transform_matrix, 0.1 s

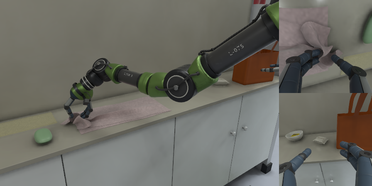R 479 -430 152, 97 0 -24, 0 -100 0, 72, tips 0 -45 145, 12 44 147, -12 44 147. L 724 571 39, 24 20 -95, 14 96 24, 27, tips 0 23 146, 12 -21 146, -12 -21 147. Camera -109 766 436, 80 -49 -35, -53 -85 -1
right matrix: 0.239 0.001 0.971 0.479 -0.001 -1.000 0.001 -0.430 0.971 -0.001 -0.239 0.152; gripper: 0.072; thumb: 0.000 -0.045 0.145; index: 0.012 0.044 0.147; middle: -0.012 0.044 0.147
left matrix: -0.962 0.137 0.236 0.724 0.187 0.961 0.204 0.571 -0.199 0.241 -0.950 0.039; gripper: 0.027; thumb: 0.000 0.023 0.146; index: 0.012 -0.021 0.146; middle: -0.012 -0.021 0.147

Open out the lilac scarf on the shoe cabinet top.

right matrix: 0.239 0.001 0.971 0.479 -0.002 -1.000 0.001 -0.430 0.971 -0.002 -0.239 0.152; index: 0.012 0.043 0.147
left matrix: -0.962 0.137 0.236 0.724 0.187 0.961 0.204 0.571 -0.199 0.241 -0.950 0.040; gripper: 0.030; thumb: 0.000 0.023 0.145; index: 0.012 -0.022 0.146; middle: -0.012 -0.023 0.147
